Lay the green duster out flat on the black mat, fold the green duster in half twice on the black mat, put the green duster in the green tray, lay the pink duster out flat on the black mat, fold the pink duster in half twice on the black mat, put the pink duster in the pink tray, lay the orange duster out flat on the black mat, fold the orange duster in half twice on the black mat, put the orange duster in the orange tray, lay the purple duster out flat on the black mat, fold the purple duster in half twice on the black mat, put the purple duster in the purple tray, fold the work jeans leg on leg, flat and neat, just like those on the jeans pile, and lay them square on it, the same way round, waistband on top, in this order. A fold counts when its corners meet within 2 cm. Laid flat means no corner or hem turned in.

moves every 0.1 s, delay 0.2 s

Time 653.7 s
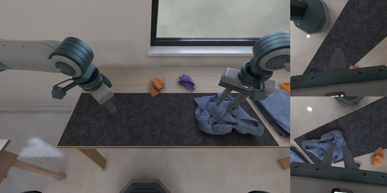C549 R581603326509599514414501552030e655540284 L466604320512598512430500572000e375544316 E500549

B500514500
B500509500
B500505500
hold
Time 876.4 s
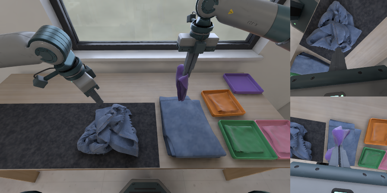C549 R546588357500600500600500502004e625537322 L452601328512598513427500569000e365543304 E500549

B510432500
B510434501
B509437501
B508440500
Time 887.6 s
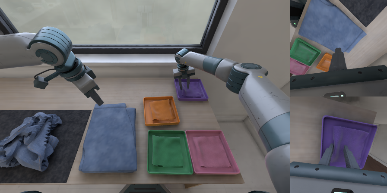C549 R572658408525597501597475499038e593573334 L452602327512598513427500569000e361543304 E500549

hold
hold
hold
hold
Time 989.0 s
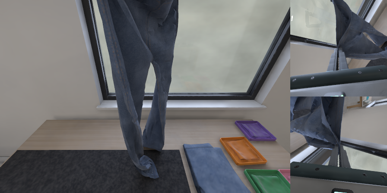C532 R526472392430565531446424536005e579488309 L481472324492547588553576464003e404463263 E500532

hold
hold
hold
hold
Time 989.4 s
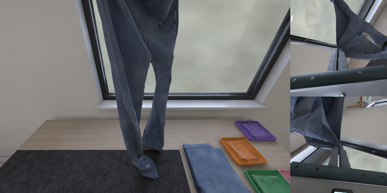C532 R526472392430565531446424536005e579488309 L481472324492547588553576464003e404463263 E500532

hold
hold
hold
hold
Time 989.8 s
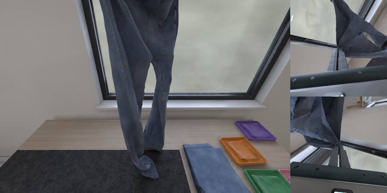C532 R526472392430565531446424536005e579488309 L481472324492547588553576464003e404463263 E500532

hold
hold
hold
hold
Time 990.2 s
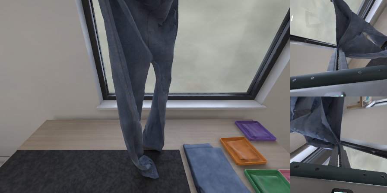C532 R526472392430565531446424536005e579488309 L481472324492547588553576464003e404463263 E500532

hold
hold
hold
hold
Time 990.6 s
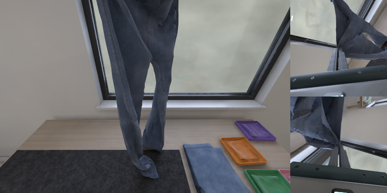C532 R526472392430565531446424536005e579488309 L481472324492547588553576464003e404463263 E500532

L499498497
R500495497e499496501 L499493497e502495501
R500487497e499489501 L499486497e502487501
R500476497e494478501 L500476497e502479502
R500468496e484469500 L500468497e502473502
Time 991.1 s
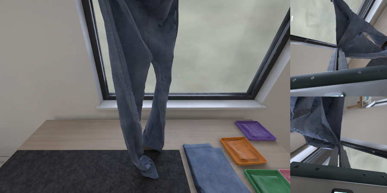C532 R526472392430564531446424536005e579488309 L481472323492547588553576464003e404463262 E500532

R500464496e471464499 L500464497e503471502
R499465497e472464499 L499464497e503471501
R499468497e481467500 L499466497e502471502
R499471497e501473502 L499470498e501471502
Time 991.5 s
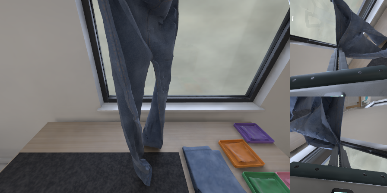C532 R527470392430564531446424536005e574486309 L481470323492547588553576463003e405463262 E500532

R500477497e526481504 L500477498e499472503
L501485498
L501492498
hold
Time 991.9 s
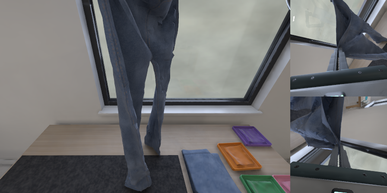C532 R526471392430565531446424536005e578487309 L481472323492547588553576464003e405463262 E500532

hold
hold
hold
hold
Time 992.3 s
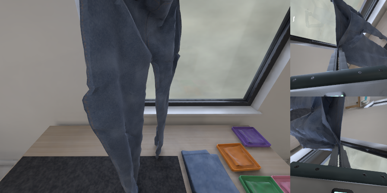C532 R526472392430565530446424537005e579488309 L481472323492547588553576463003e404463262 E500532

hold
R501499496
hold
hold
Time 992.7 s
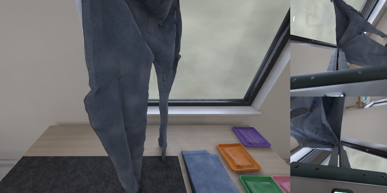C532 R526472392430565531446424536005e580488309 L481472323492547588553576464003e404463263 E500532

hold
hold
hold
hold
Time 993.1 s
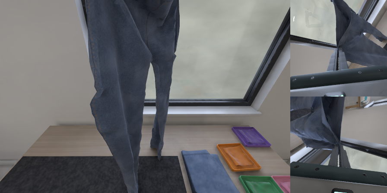C532 R526472392430565531446424536005e580488309 L481472323492547588553576464003e404463262 E500532

hold
hold
hold
hold
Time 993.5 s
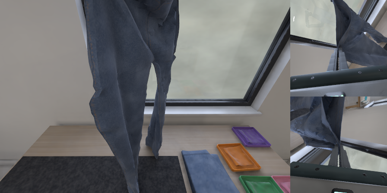C532 R526472392430565531446424536005e580488309 L481472323492547588553576464003e404463262 E500532

hold
hold
hold
hold
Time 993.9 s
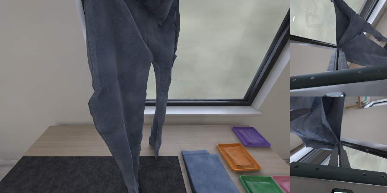C532 R526472392430565531446424536005e580488309 L481472323492547588553576464003e404463262 E500532

hold
hold
hold
hold
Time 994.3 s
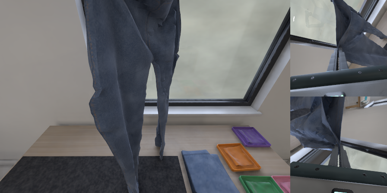C532 R526472392430565531446424536005e580488309 L481472323492547588553576464003e404463262 E500532

hold
hold
hold
hold
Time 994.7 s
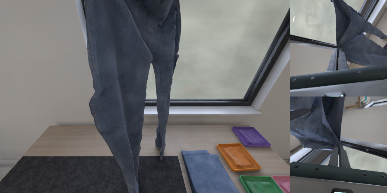C532 R526472392430565531446424536005e580488309 L481472323492547588553576464003e404463262 E500532

hold
hold
hold
hold
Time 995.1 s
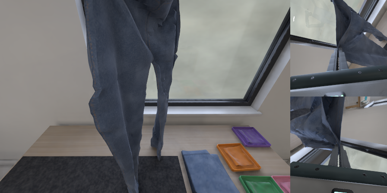C532 R526472392430565531446424536005e580488309 L481472323492547588553576464003e404463262 E500532

hold
hold
hold
hold
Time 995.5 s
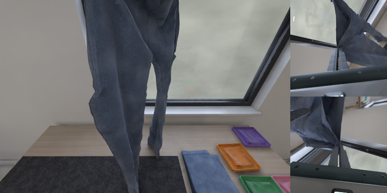C532 R526472392430565531446424536005e580488309 L481472323492547588553576464003e404463262 E500532

hold
B500501501
B502505503
B504512506
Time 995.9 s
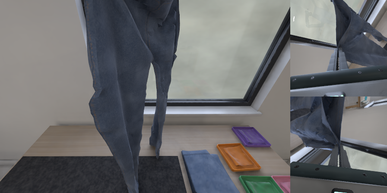C532 R526472392430565531446424536005e580488309 L481472323492547588553576464003e404463262 E500532

B506519509
B507525513
B509531516
B511536519
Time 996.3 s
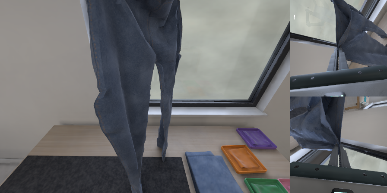C532 R526472392430564531446424536005e578488310 L480472324492547588553577464003e402463263 E500532

B512542522
B513547525
B515551527
B516555529
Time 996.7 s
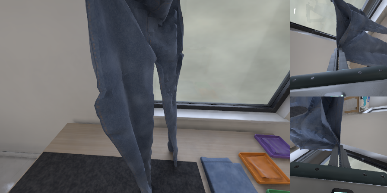C532 R526472392430564531446424537005e579488309 L481472323492547588553576463003e403463262 E500532

B517559531
B517563533
B518566535
B519568536
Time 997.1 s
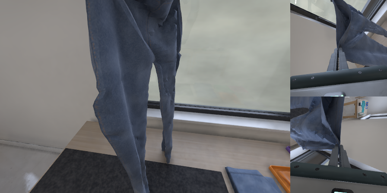C532 R526472392430564530446424537005e579488309 L481472323492547588553577463003e403463262 E500532

B519569536
B519570537
B519570537
B520570537
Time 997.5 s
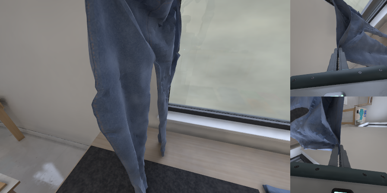C532 R527472392430565530446424537005e580488309 L481472323492547588553576463003e404463262 E500532

B519570537
B519569536
B518566535
B518563534
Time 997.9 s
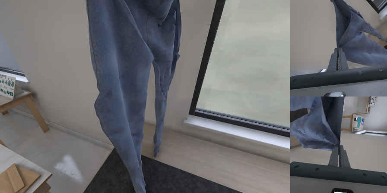C532 R526472392430565530446424537005e580488309 L481472323492547588553576463003e404463262 E500532

B517561532
L503498496 B516557530
B515553528
B514549526
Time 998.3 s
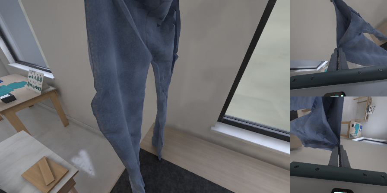C532 R526472392430565531446424537005e581488309 L481472323492547588553576463003e405463262 E500532

B513544523
B511538520
B510533517
B508527514
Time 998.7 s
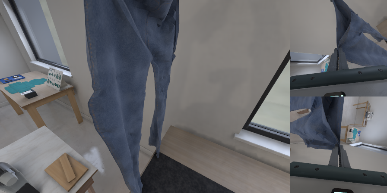C532 R526472392430565530446424537005e582488309 L481472323492547588553576463003e405463262 E500532

B506521511
B504514508
B503508505
hold
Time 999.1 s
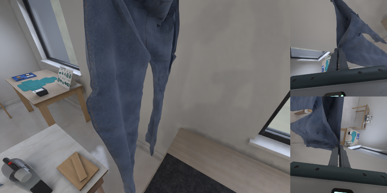C532 R527472392430565531446424537005e582488309 L481472323492547588553576463003e406463262 E500532

hold
hold
hold
hold
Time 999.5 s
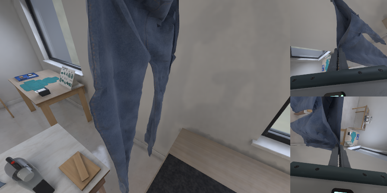C532 R527472392430564531446424537005e580488309 L481472323492547588553577464003e404463262 E500532

hold
hold
hold
hold
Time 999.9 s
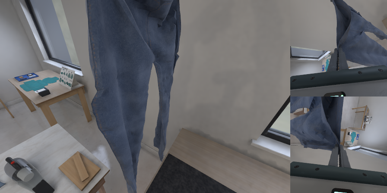C532 R526472392430565530446424537005e580488309 L481472323492547588553576463003e404463262 E500532

hold
R500500497500500500500 L500498497500500500500
hold
hold
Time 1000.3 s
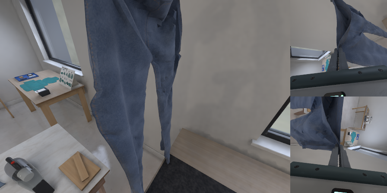C532 R526472392430565530446424537005e580488309 L481472323492547588553576463003e404463262 E500532

R499499497
hold
hold
hold
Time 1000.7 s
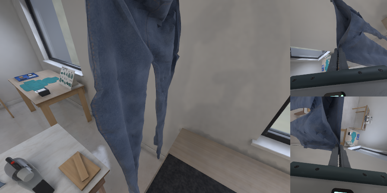C532 R526472392430565530446424537005e580488309 L481472323492548587553576463003e404463262 E500532

hold
hold
hold
hold
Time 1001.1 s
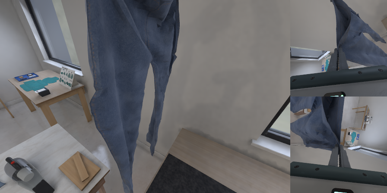C532 R526472392430565530446424537005e579488309 L481472323492548587553576463003e404463263 E500532

hold
hold
hold
hold
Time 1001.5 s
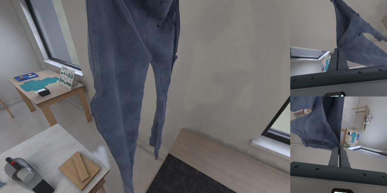C532 R526472392430565530446424537005e580488309 L481472323492548587553576463003e404463262 E500532

hold
hold
hold
hold
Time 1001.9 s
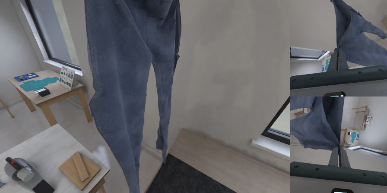C532 R526472392430565530446424537005e579488309 L481472323492548587553576463003e404463263 E500532

hold
hold
hold
hold
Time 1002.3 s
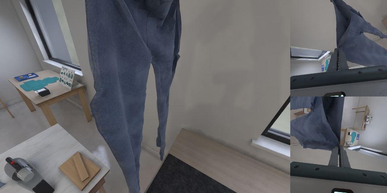C532 R526472392430565530446424537005e579488309 L481472323492548587553576463003e404463263 E500532

hold
hold
hold
R499499497 L499499499
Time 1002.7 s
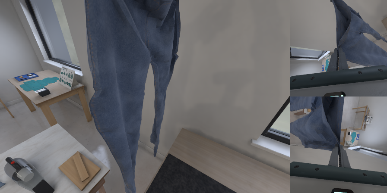C532 R526472392430565530446424537005e579488309 L481472323492548587553576463003e404463263 E500532

R493502503501500502500 L493502505502500501500
R486505510503500504500 L486505512503500503500
R477510520504500506500 L477510520504500505500
R471515527505500508500 L471515526505500507500
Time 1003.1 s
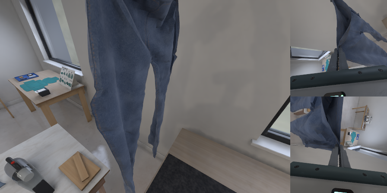C532 R525473394429564531447423536005e579489311 L479473325492547588552577464003e403464264 E500532

R471522530505500508500 L471523529506500508500
R475529530505500508500 L474529529506500507500
R485535527503500505500 L484536526503500504500e483516518
R493541524501500502500 L493541523501500501500
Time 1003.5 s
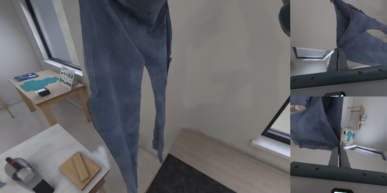C532 R516479403425557534452418532005e583496315 L471480334489541590546583468003e396469268 E500532

R500545521500500499500 L499545521499500499500
R503548519499501498500 L501547519499500497500
R504549517498501497500 L502548519498500497500
R504548516498500497500 L503548518498500497500e499516525
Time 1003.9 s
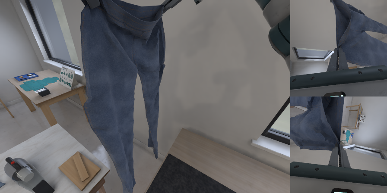C532 R515494411425556534453418532005e586505320 L469494342489541590546583468003e392474274 E500532

R504547514498500497500 L503548516498500497500
R504547511498500497500 L503547513498500497500
R506548509498500497500 L506547509498500496500
R507550507498500497500 L509547507
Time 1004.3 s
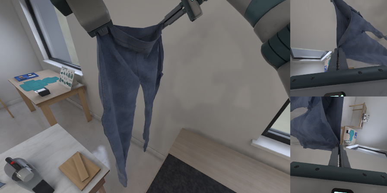C532 R516509417427560533450420534005e589513323 L470509348490544589549580466003e392478281 E500532

R509550507498500497500 L510549507498500497500
R510550507498500497500 L510551507498500497500
R509550507498500497500 L508552507498500497500e510517528
R508550506498500497500 L507553506498500497500
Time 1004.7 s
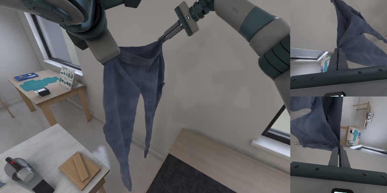C532 R518525420429563532447423536005e593521326 L472525351492546588551578464003e394483289 E500532

R507550506498500497500 L507553504498500497500
R508549506498500498500e502523506 L508552503498500497500
R508549506498500498500 L509552502498500496500
R509549505498500497500 L508552501
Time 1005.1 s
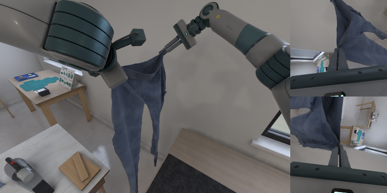C532 R520542423431566530445426538005e596529327 L475542354493549587554575462003e397488298 E500532

R510548503498500497500 L508552501498500496500
R510548501498500497500 L507550501
R508540500 L506541501499500497500
R506530499499500498500 L505530500499500498500
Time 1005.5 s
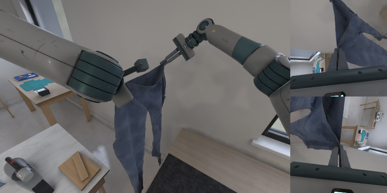C532 R523557425433569528443428539005e599535328 L478558355495551586557572460003e401496307 E500532

R504517498 L503517499
hold
L499502497
hold
